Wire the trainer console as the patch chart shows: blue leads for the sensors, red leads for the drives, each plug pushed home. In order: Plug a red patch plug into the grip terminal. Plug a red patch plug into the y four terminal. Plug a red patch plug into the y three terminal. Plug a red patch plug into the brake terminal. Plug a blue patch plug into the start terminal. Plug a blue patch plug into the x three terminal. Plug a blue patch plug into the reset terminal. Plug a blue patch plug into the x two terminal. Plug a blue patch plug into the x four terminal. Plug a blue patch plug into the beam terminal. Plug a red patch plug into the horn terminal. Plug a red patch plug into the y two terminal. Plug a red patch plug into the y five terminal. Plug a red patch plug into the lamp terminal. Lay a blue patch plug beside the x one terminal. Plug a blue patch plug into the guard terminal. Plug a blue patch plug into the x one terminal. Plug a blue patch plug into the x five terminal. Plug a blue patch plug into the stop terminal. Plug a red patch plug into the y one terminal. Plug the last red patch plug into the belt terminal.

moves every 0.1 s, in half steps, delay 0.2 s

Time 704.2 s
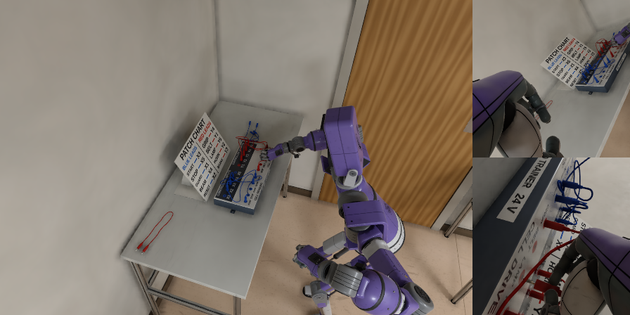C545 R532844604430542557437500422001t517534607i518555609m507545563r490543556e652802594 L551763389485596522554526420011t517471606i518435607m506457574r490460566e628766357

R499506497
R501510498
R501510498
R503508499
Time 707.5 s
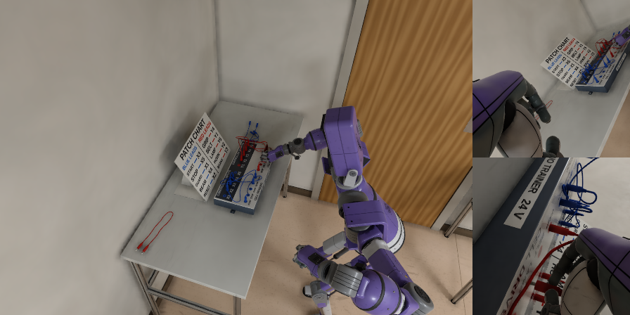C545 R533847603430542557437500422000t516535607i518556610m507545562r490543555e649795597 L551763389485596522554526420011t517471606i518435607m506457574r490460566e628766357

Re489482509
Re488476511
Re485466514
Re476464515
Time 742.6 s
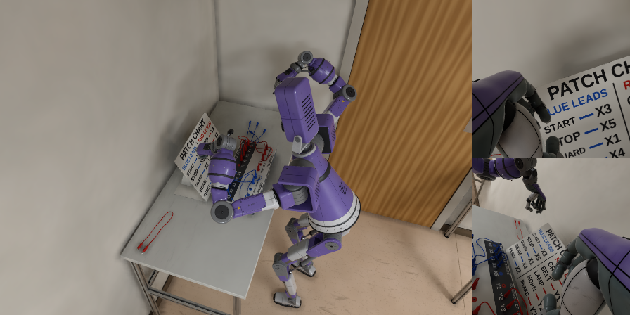C545 R560764635477596486416473452010t517529607i518565607m506543575r490541566e645764629 L464791550502595532596507473011t517471606i518435607m506457574r490460566e481789465

B485463419
B485464421
B487467427
B488470433
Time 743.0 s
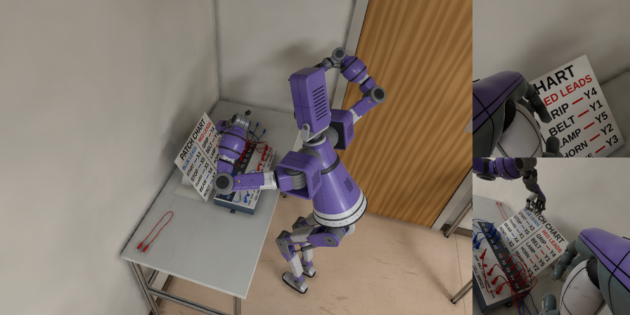C545 R601764650474596492407473474010t517529607i518565607m506543575r490541566e682764624 L487791591509595531587507451011t517471606i518435607m506457574r490460566e484789504

B490474441
B492477449
B494481460
B495486471
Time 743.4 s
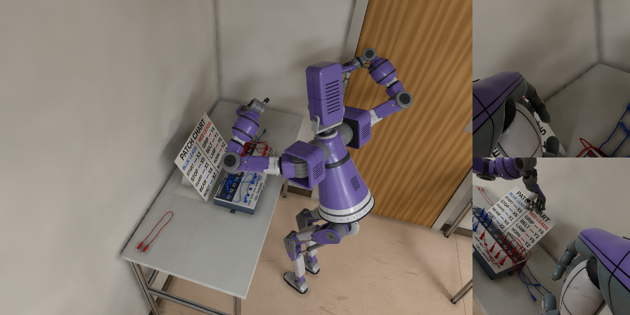C545 R637764655473596497404473492010t517529607i518565607m506543575r490541566e710764613 L513791619515595528576507435011t517471606i518435607m506457574r490460566e493789534

B497492481
hold
hold
hold
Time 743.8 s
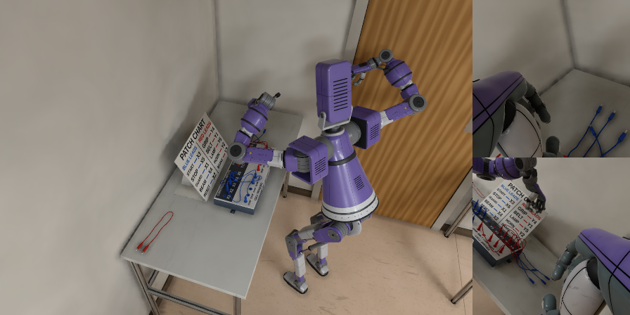C545 R654764655473596500404473501010t517529607i518565607m506543575r490541566e723764607 L527791630517595527569508428011t517471606i518435607m506457574r490460566e499789548

hold
hold
L506516515500498500500
L510536533501494498500
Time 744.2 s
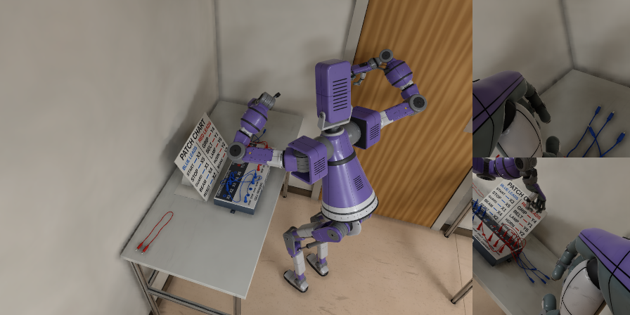C545 R653763655473596500404473501010t517529607i518565607m506543575r490541566e723764606 L527791630518595527569508428011t517471606i518435607m506457574r490460566e499789548

L519560557501490496500
L526576574502484494500
L527586581502480494500
L527586581504478493500
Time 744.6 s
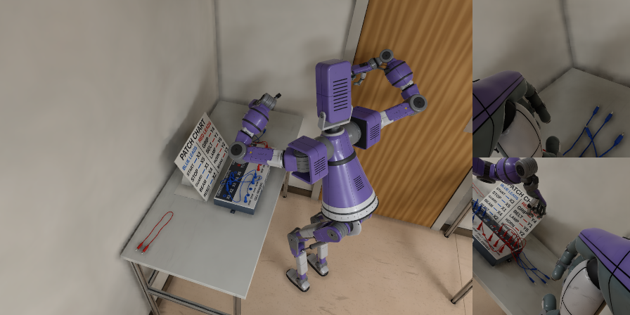C545 R654763655473596500404473501010t517529607i518565607m506543575r490541566e723764606 L529797636518594528572507431011t517471606i518435607m506457574r490460566e501792552

L529588577504476493500
L530594574505474491500e549542548
L528596567506472494500e549542542
L524602561506474494500e552546534
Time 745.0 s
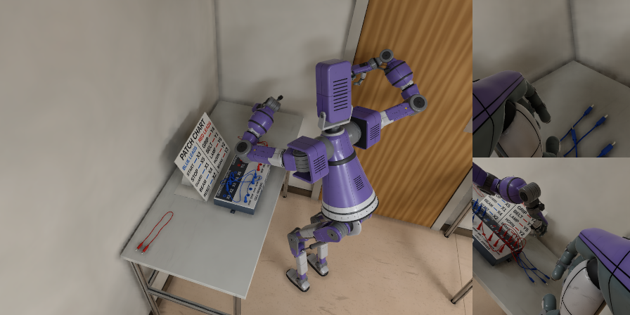C545 R654763655473596500404473501010t517529607i518565607m506543575r490541566e723764606 L536817654518593532582503444011t517471606i518435607m506457574r490460566e512804566

L518606546506478494500e547550522
L513610536506480494500e544550513
L507600522503484497500e535544503
L502584511503490499500e526536498
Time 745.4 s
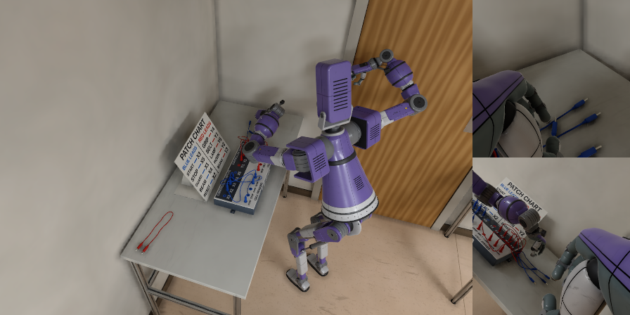C545 R654763655473596500404473501010t517529607i518565607m506543575r490541566e723764606 L540835665517591538590501457011t517471606i518435607m506457574r490460566e520811571

L498560506e513524494
L497542501
L498518499
L500506500
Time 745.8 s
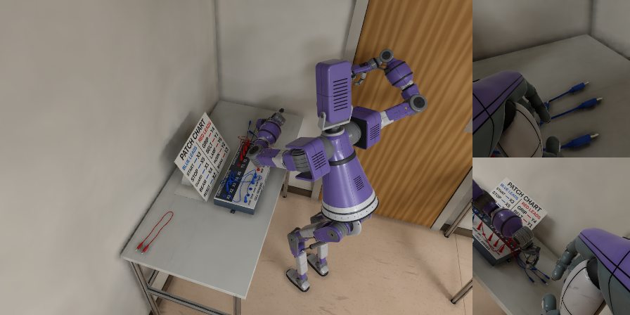C545 R654763655473596500404473502010t517529607i518565607m506543575r490541566e723764606 L540853668516590540593500464011t517471606i518435607m506457574r490460566e525818571

hold
hold
hold
hold
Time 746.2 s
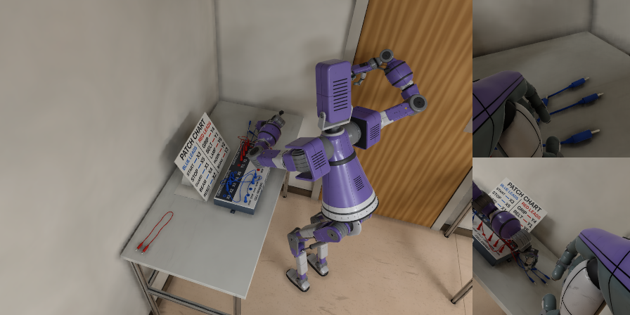C545 R654763655473596500404473501010t517529607i518565607m506543575r490541566e723764606 L540855668516590541593500464011t517471606i518435607m506457574r490460566e526819571

L498500499
hold
L497498501
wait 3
L505504516503500499500
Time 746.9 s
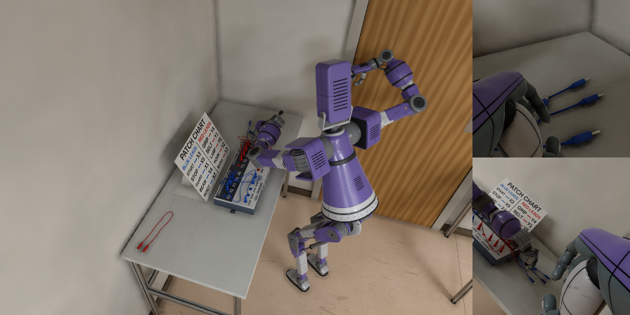C545 R654763655473596500404473501010t517529607i518565607m506543575r490541566e723764606 L540855669516590541593500464011t517471606i518435607m506457574r490460566e526819571

L509508535505500497500
L512522546507502498500
L510534546507502498500
L506548532505502497500
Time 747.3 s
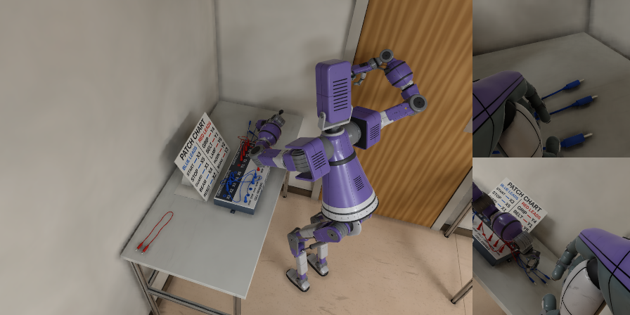C545 R654763655473596500404473501010t517529607i518565607m506543575r490541566e723764606 L541856673517589543593500464011t517471606i518435607m506457574r490460566e528819572

L503552516505502497500
L499544504
L500530500e505506497
L500516500
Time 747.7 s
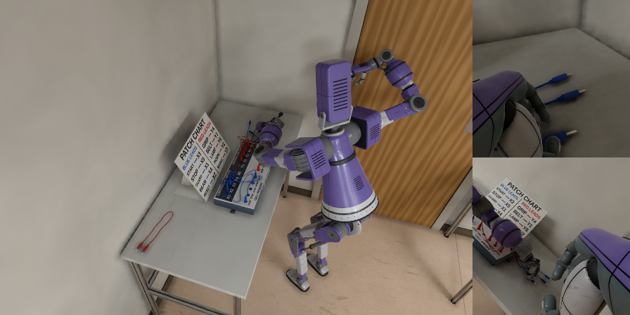C545 R654763655473596500404473501010t517529607i518565607m506543575r490541566e723764606 L542865679519587545593500462011t517471606i518435607m506457574r490460566e533821575

L500512500
hold
hold
hold
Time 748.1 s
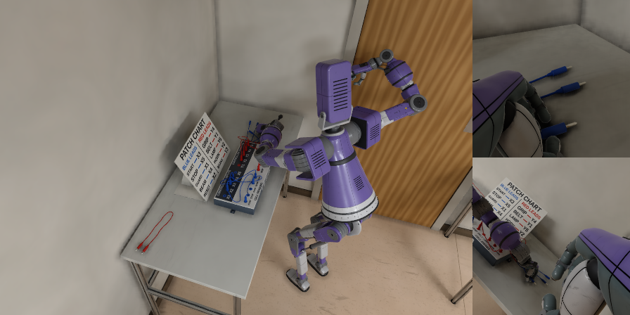C545 R654763655473596500404473501010t517529607i518565607m506543575r490541566e723764606 L542868679519587546593500462011t517471606i518435607m506457574r490460566e534822575

hold
hold
L500502500
Lt500497500i500502500
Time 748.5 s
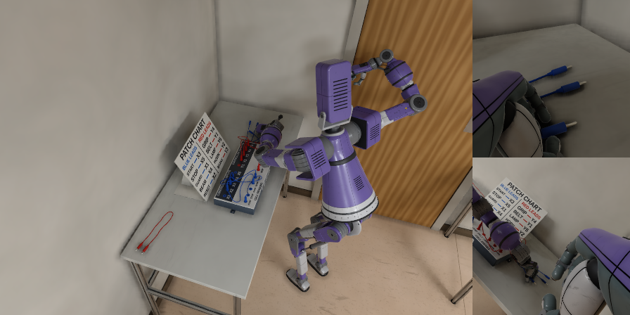C545 R654763655473596500404473501010t517529607i518565607m506543575r490541566e723764606 L542869679519587546593500462011t517471606i518435607m506457574r490460566e534822575

Lt500495500i500505500
hold
Li500505500
Lt500498500i500505500
